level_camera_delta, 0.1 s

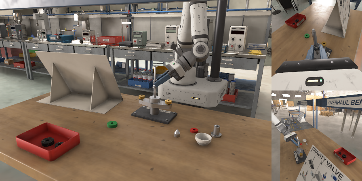R 86 267 911, -82 57 -6, -8 0 100, 18. Base. Camera 420, 0 31 95, 100 1 0

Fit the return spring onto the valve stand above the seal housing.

R500506499500500500494 B500500500
